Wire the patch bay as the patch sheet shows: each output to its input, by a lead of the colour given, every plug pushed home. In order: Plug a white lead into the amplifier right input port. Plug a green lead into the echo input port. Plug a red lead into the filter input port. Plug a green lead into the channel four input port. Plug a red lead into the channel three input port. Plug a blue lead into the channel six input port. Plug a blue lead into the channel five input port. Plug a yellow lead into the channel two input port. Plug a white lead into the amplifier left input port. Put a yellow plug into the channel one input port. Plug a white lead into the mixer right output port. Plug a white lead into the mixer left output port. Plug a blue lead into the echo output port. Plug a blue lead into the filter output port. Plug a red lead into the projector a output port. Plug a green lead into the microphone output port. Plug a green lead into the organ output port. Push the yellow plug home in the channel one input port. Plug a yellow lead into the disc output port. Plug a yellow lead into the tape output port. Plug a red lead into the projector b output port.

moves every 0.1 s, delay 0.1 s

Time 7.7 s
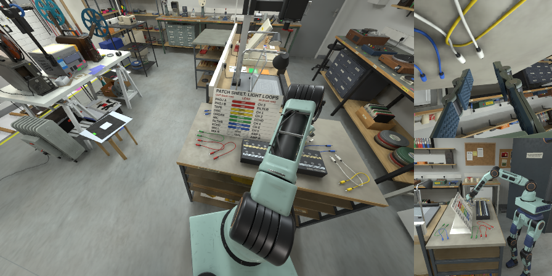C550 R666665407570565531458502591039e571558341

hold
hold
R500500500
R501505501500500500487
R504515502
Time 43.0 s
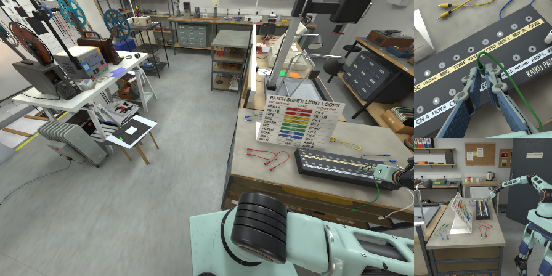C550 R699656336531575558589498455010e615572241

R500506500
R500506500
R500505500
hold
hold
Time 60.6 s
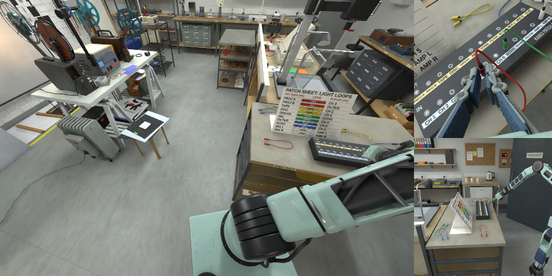C550 R703646356548564560579498438010e608547285

R504514516501488500500
R502513511500490500500
R501511507500493500500
R501510505500495499500
R501507503500497499500
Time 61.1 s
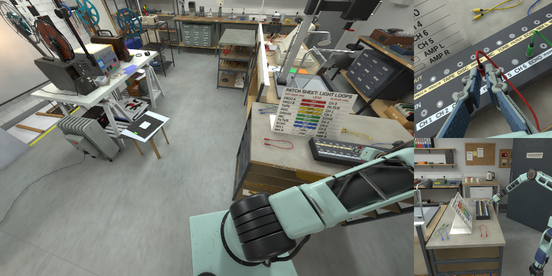C550 R704653363536563569589499454010e612559289

R501505501
R501502500
hold
hold
hold
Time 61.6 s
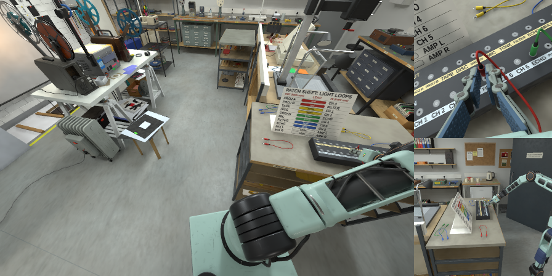C550 R705655363535563569590499455010e613560290

hold
hold
hold
hold
R499502500
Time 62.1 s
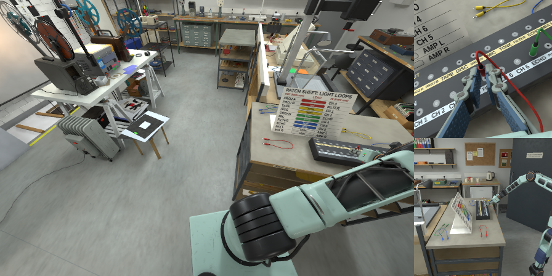C550 R705655363535563569589499455010e612560290

R499505500501500500500
R500507500
R500507500
R500504500
hold
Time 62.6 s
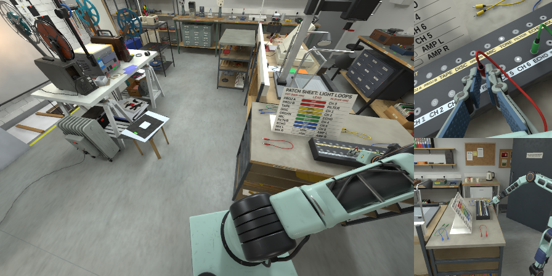C550 R705657363535562570590499455010e613562289

hold
R500503500
R500507500
R499511501
R499514500
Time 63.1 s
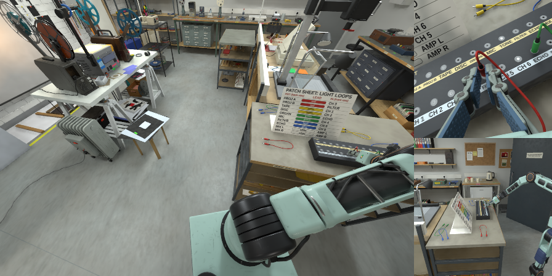C550 R705659363535562570590499455010e614563289

R499515500
R499515500
hold
R499511500498500501500
hold
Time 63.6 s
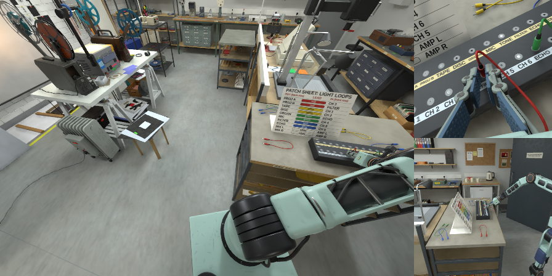C549 R705660364536561571589499455010e615565289

hold
hold
hold
R499505500e499499501
R499501500e499496500
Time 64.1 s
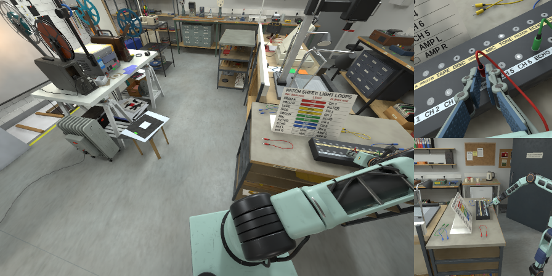C549 R705660364536561571589499455010e615564288

R499500500
R499500500499500501514
R499500500500500500511
hold
hold
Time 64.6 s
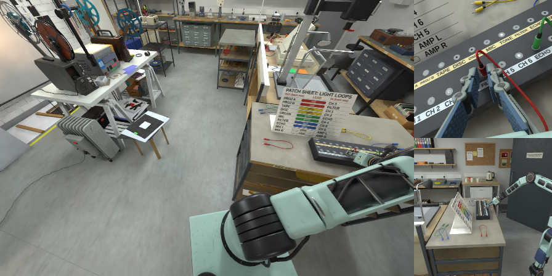C550 R704660363536562570589499455022e614564288

R499498499
R496491493
R492482485
R489475478
R486471473
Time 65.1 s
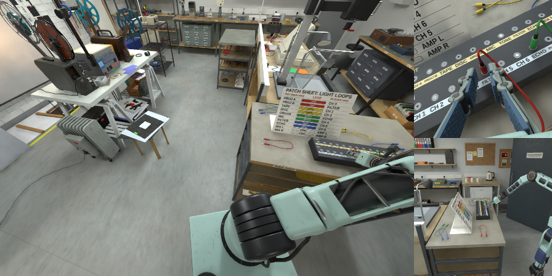C550 R702655359536562570589499455022e612555283

R485467471
R485467472
R490480483e490480489
R497494494e497494495
Re500501499
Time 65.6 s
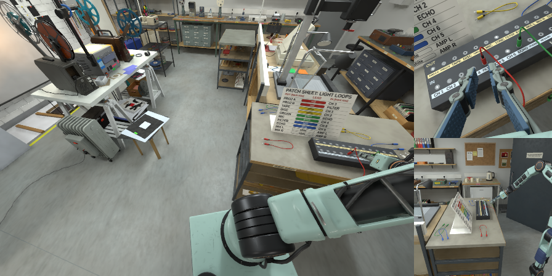C550 R696641347536562570589499455022e607541276

hold
hold
hold
hold
hold
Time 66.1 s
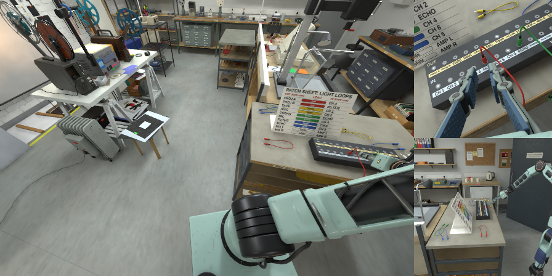C550 R696641347536562570589499455022e606541276

hold
hold
hold
hold
hold
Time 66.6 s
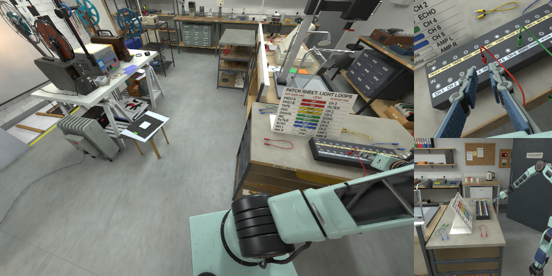C550 R696641347536562570589499455022e606541276

hold
hold
R475500498
R450500496
R439499494e481470478
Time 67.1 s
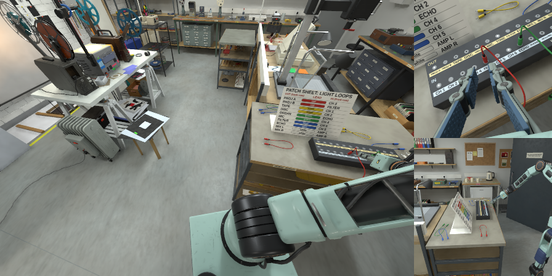C550 R688641346536562570589499455022e602535272

R440500493
R439502494
R438502495500499501500
R440501495
R445501495
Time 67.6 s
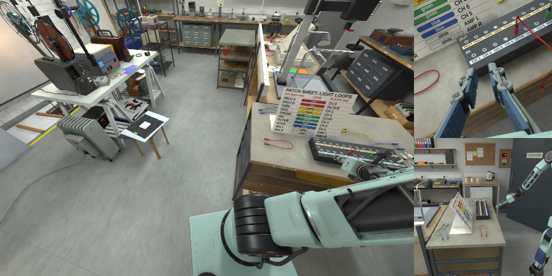C550 R656641343536562570589499455022e591521269

R465500497
R487501499
hold
hold
hold
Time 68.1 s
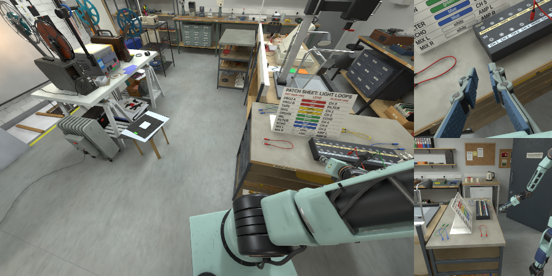C550 R644641342536562570589499455022e588518270

hold
B502501500
B507505500
B515511500
B523518500
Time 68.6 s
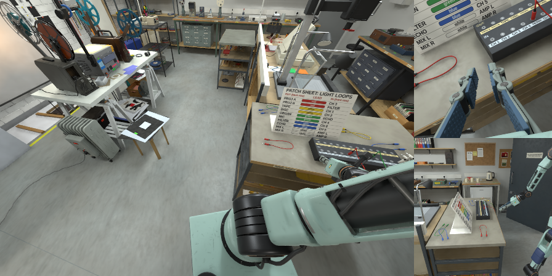C549 R644641342535562570589499455022e587518271

B530523500
B535527500
B541531500
B544534500
B546535500
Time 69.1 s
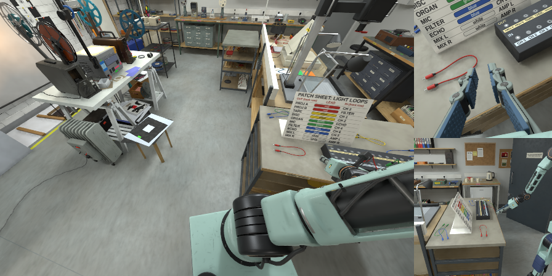C550 R644641342535562570590499455022e586518272

B547535500
B546535500
B543533500
B541531500
B536527499
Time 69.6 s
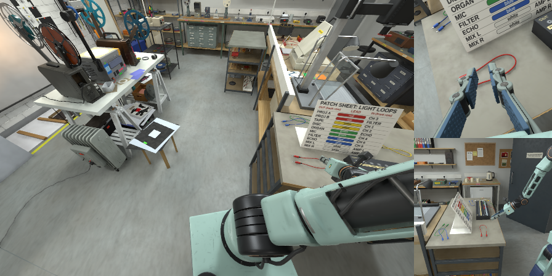C550 R644641342536562570589499455022e586518272

R500500500 B529523499
B522517500
B515511501
B508505500
B505501500
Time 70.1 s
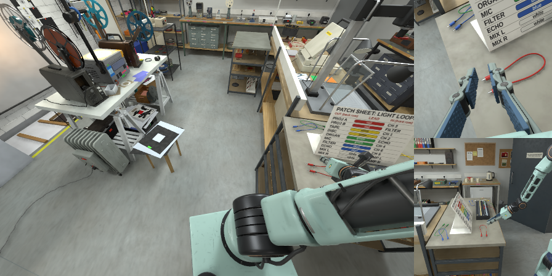C550 R644641341536562570589499455022e588518270

B509497500
B518494500
B528492500
B537490500
B544488500
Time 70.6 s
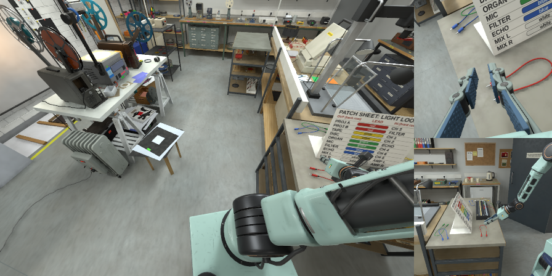C550 R644641342535562570589499455022e588518272

B550485500
B555484500
B560483500
B564482500
B566481500
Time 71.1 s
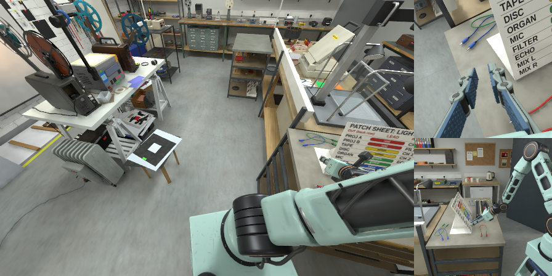C550 R644641342535562570589499455022e589518274

B567480500
B567480500
B566481500
B563482500
B558483500
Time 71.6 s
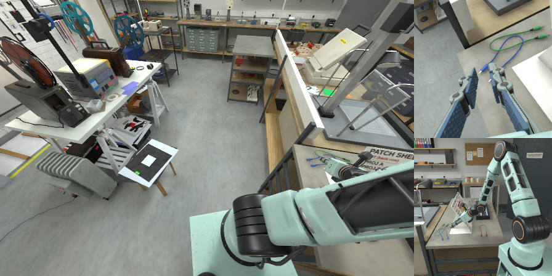C550 R644641341535562570589499455021e588518273

B554484500
B548486500
B541488500
B534490500
B525492500
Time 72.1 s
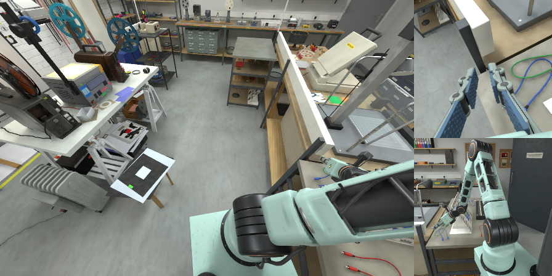C550 R644641341536562570589499455022e588518271

B517495500
B508498500
hold
hold
hold
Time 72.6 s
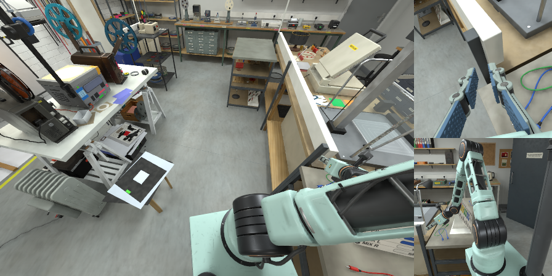C550 R644641342536562570589499455022e588518270

hold
R505497498496498496518
R511494495490496491500
R520489492482493484500
R529485488475490479500
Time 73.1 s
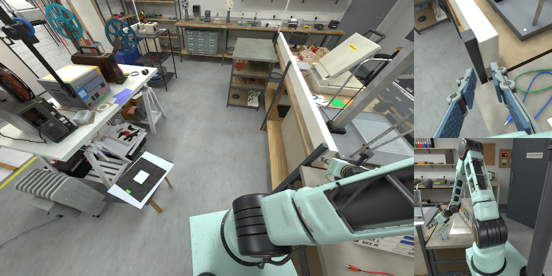C550 R647640340538565565591487460039e584515273

R536482485469487477500
R540482483466486478500
R543487482464486482500
R545494481462485486500
R547505479462484491500e527518494
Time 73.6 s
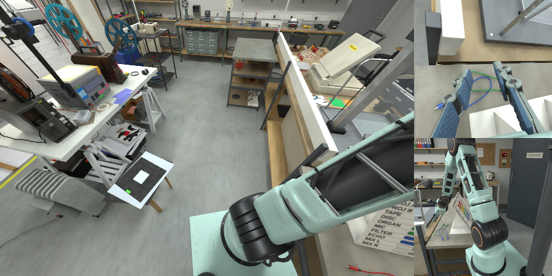C550 R668632331553578534581442507040e579513282

R544515478464485497500e537527494
R539524481464483502500
R537530485464480505500
R534537486466479508500
R529540487468479509500
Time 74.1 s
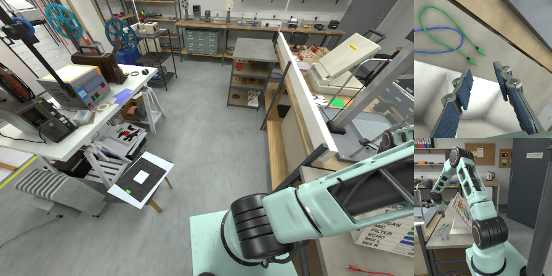C550 R690644321547588494568468566040e601534283

R522541490474482508500
R514538494483487505500
R508531496491492502500
R504520499497497499500
R501510500500499498500
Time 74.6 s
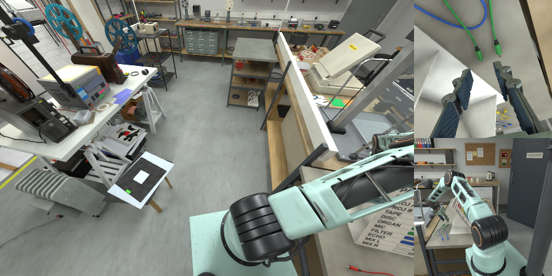C550 R698662316541587474550502587040e610554291

hold
hold
hold
hold
R501508499500500500487
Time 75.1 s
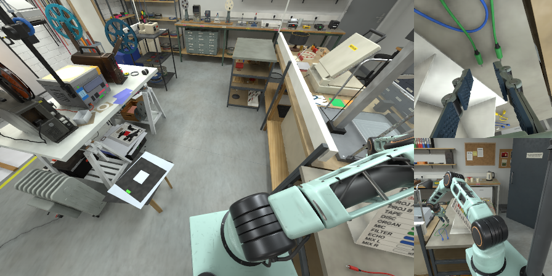C550 R699664316543587475550501587040e610554291

R502516497
R502518497
R501515498
R500513499e504510499
R500512500
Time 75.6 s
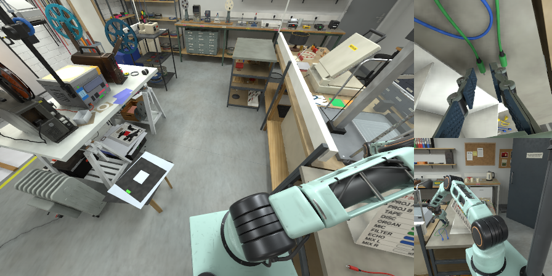C550 R699672315542587474550501587027e612559292

R501506500
R500502500
hold
R500500500500500500473
R500500500
hold
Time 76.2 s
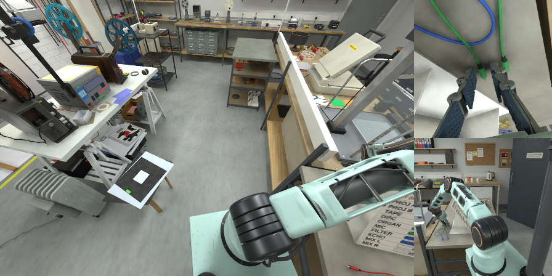C550 R700673315543587475550501587024e612560292

hold
hold
hold
hold
hold
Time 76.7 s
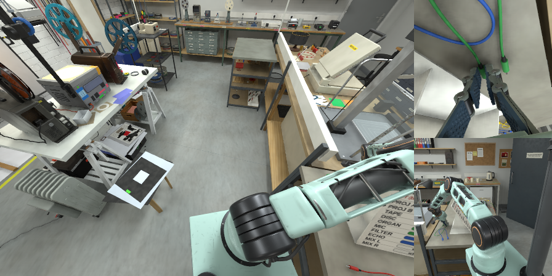C550 R699673315543587475550501587010e612560292

R500497500
R500494500
R500488500500501501500
R500484500501503502500
R500479499502505504500
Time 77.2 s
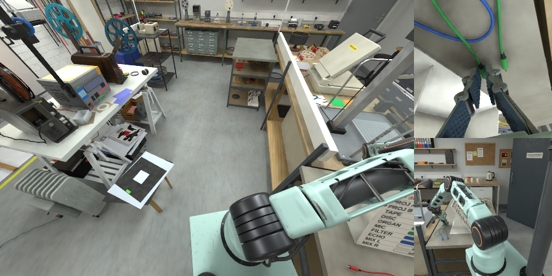C550 R699670315542587474550501586010e611558291

R499476499504507506500
R499473499506511508500
R498471498508515510500
R498473498510518512500
R498475498512520513500
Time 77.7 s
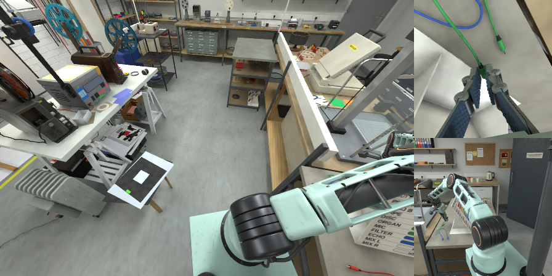C550 R699656315524594478567501575010e613558286

R497476498515523512500
R497476498517524511500
R498476498518524510500
R498476498519524509500
R498477498520523508500
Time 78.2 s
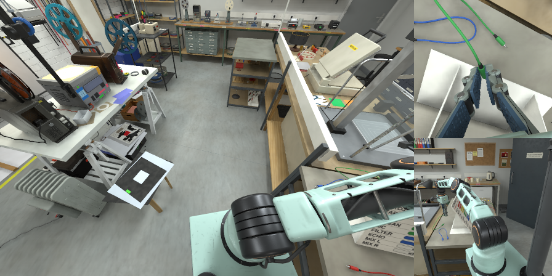C550 R697642314499600503592500540010e616565280

R499476498520523506500
R499476498521524503500
R498475499521524501500e488466441
R498474498521524500500
R499474498521524498500
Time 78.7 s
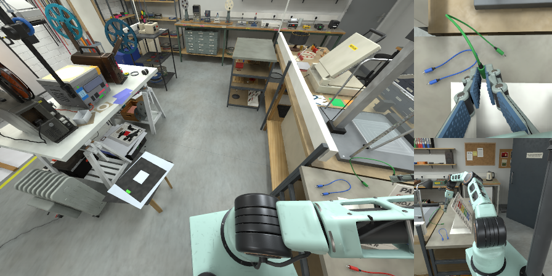C550 R696629314502591540600499497010e612552255

R499474498521524496500
R499474498521524494500
R500474498520523492500
R500473497518522491500
R499472497515519491500
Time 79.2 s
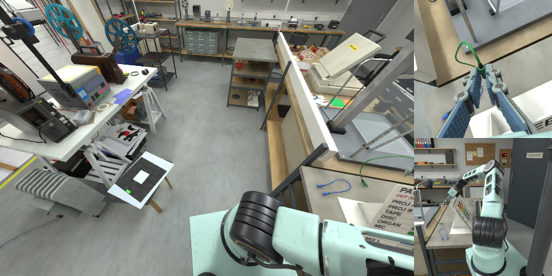C550 R697615313534569564588499453010e596537231

R499470497512516492500
R500467498509513493500
R500463499507510494500
R500460500504506496500
R500458500502503498500
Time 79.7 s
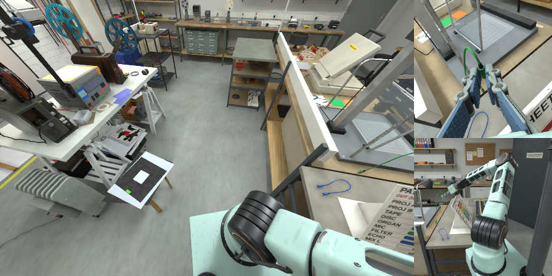C550 R697597312559551563573499432010e584528225

R501455500501501499500
R500455499
R499457496
R498460493
R497465486
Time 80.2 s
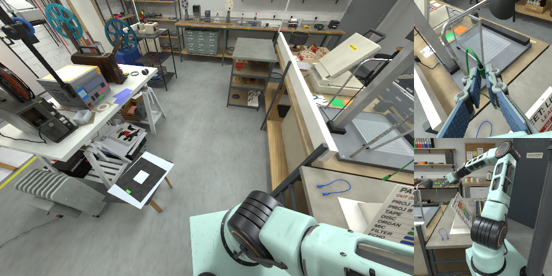C550 R697573311561550562572499431010e576518230

R495471477
R493477467
R492483459
R491490451
R490494447
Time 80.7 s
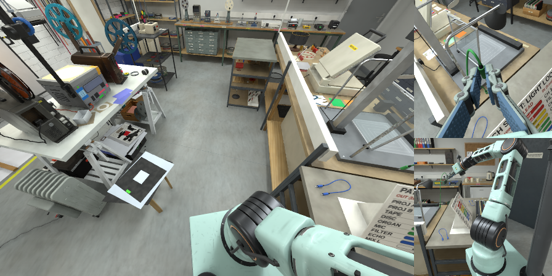C550 R693560295561550562572499431010e566516223

R489498450e481500486
R490500457e484488507
R492499461e487483518
R491497454e490485518
R489496444e493491511
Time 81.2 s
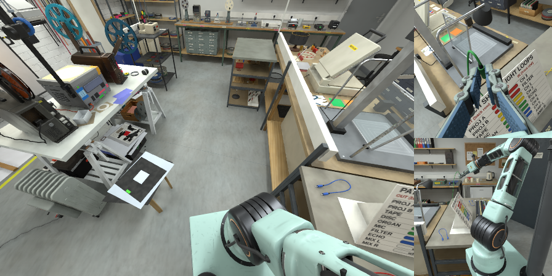C550 R688558269561549563572499431010e557512224

R487496439e495496505
R486498439e499499502
R487499441e504501501
R488498442e509503500
R490498448e512505498
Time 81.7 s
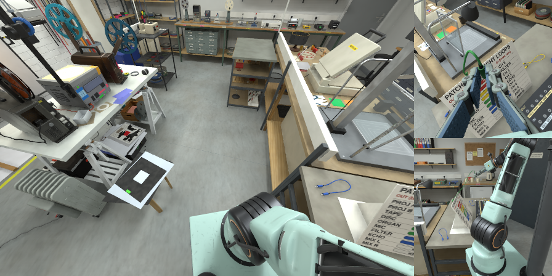C550 R681556237561549562572499431010e558511226

R491498453e513507497
R492499462e512508496
R494500472e509507495
R496500481e506505496
R498501488e505503498
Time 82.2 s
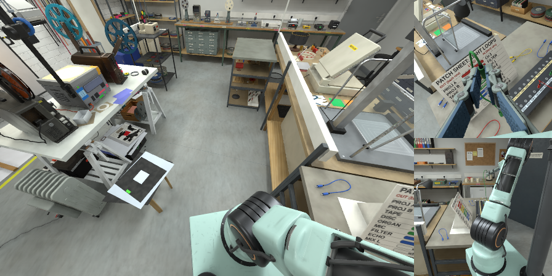C550 R676555216560549562572499431010e563515224

R500501494
hold
hold
hold
hold
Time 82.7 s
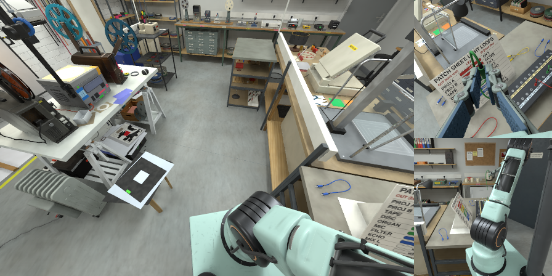C550 R676556214560549562572499431010e564515224

hold
hold
hold
hold
B499500500
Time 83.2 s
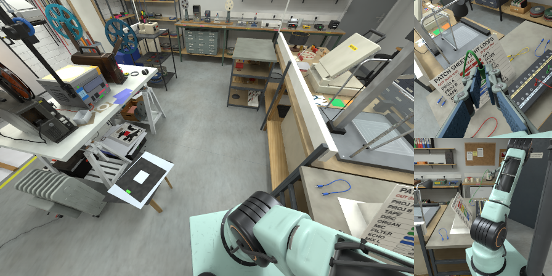C550 R676556214560550562572499431010e564515224

B494502500
B487504500
B478507500
R499500498 B469509500
B461511500
